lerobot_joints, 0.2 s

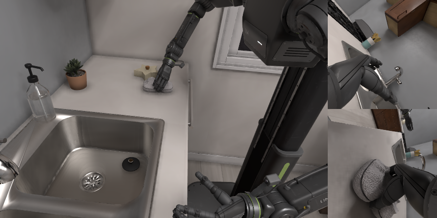R joints 67 69 -122 99 1 10 14, 409 -289 930, 47 -1 -88, 2 100 0, 64, tips 12 -3 104, 18 74 105, 4 75 105, -11 76 102, -23 67 91. L joints -42 24 19 101 20 34 106, 346 409 1073, 84 -51 17, -52 -86 -3, 81, tips 13 10 103, 18 -89 104, 3 -89 105, -11 -90 102, -24 -88 86. Torso joints 930. Base. Camera 427 674 1472, -4 -82 -58, -100 2 5
{"right_j1.pos": 67.5, "right_j2.pos": 68.5, "right_j3.pos": -122.5, "right_j4.pos": 98.5, "right_j5.pos": 1.1, "right_j6.pos": 10.3, "right_j7.pos": 13.8, "right_grip.pos": 80, "right_thumb_x.pos": 12.4, "right_thumb_y.pos": -2.5, "right_thumb_z.pos": 103.9, "right_index_x.pos": 18.0, "right_index_y.pos": 73.7, "right_index_z.pos": 105.0, "right_middle_x.pos": 3.7, "right_middle_y.pos": 74.8, "right_middle_z.pos": 105.5, "right_ring_x.pos": -10.7, "right_ring_y.pos": 75.6, "right_ring_z.pos": 101.5, "right_little_x.pos": -23.2, "right_little_y.pos": 66.8, "right_little_z.pos": 91.4, "left_j1.pos": -42.5, "left_j2.pos": 23.9, "left_j3.pos": 18.6, "left_j4.pos": 101.3, "left_j5.pos": 20.3, "left_j6.pos": 33.6, "left_j7.pos": 106.2, "left_grip.pos": 100, "left_thumb_x.pos": 12.6, "left_thumb_y.pos": 10.3, "left_thumb_z.pos": 103.3, "left_index_x.pos": 17.8, "left_index_y.pos": -89.0, "left_index_z.pos": 104.3, "left_middle_x.pos": 3.3, "left_middle_y.pos": -89.5, "left_middle_z.pos": 105.3, "left_ring_x.pos": -10.6, "left_ring_y.pos": -90.1, "left_ring_z.pos": 102.1, "left_little_x.pos": -23.7, "left_little_y.pos": -87.9, "left_little_z.pos": 85.7, "t1.pos": 929.9, "forward.pos": 0.0, "left.pos": 0.0, "turn_left.pos": 0.0}

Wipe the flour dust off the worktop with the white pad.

{"right_j1.pos": 68.0, "right_j2.pos": 63.7, "right_j3.pos": -122.4, "right_j4.pos": 100.4, "right_j5.pos": 1.7, "right_j6.pos": 5.0, "right_j7.pos": 15.3, "right_grip.pos": 61, "right_thumb_x.pos": 12.7, "right_thumb_y.pos": 8.0, "right_thumb_z.pos": 105.0, "right_index_x.pos": 18.1, "right_index_y.pos": 68.3, "right_index_z.pos": 105.1, "right_middle_x.pos": 3.7, "right_middle_y.pos": 71.8, "right_middle_z.pos": 105.4, "right_ring_x.pos": -10.7, "right_ring_y.pos": 74.2, "right_ring_z.pos": 101.7, "right_little_x.pos": -23.2, "right_little_y.pos": 66.6, "right_little_z.pos": 91.4, "left_j1.pos": -42.4, "left_j2.pos": 23.9, "left_j3.pos": 18.6, "left_j4.pos": 101.3, "left_j5.pos": 20.4, "left_j6.pos": 33.6, "left_j7.pos": 106.2, "left_grip.pos": 100, "left_thumb_x.pos": 12.6, "left_thumb_y.pos": 10.3, "left_thumb_z.pos": 103.3, "left_index_x.pos": 17.8, "left_index_y.pos": -89.0, "left_index_z.pos": 104.3, "left_middle_x.pos": 3.3, "left_middle_y.pos": -89.5, "left_middle_z.pos": 105.3, "left_ring_x.pos": -10.6, "left_ring_y.pos": -90.1, "left_ring_z.pos": 102.1, "left_little_x.pos": -23.6, "left_little_y.pos": -87.9, "left_little_z.pos": 85.7, "t1.pos": 929.7, "forward.pos": -0.1, "left.pos": -0.1, "turn_left.pos": 0.0}
